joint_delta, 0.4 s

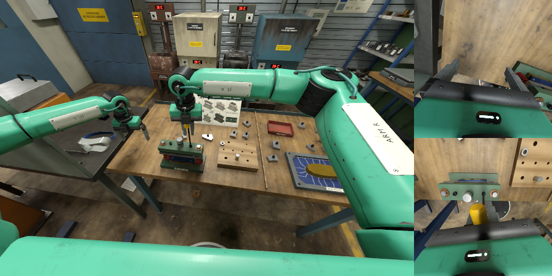R joints 100 5 -94 87 -80 87 -104, 543 102 228, 0 1 -100, 9 -100 -1, 19. L joints 88 60 -95 95 -92 83 -141, 602 391 115, 0 -1 -100, 7 -100 1, 110. Torso joints 685. Base. Head 3 46. Camera 136 7 617, 69 3 -72, 5 -100 0

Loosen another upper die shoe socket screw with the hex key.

R513500499499513502663493 L500500500501500500500500 B500500500 E500500
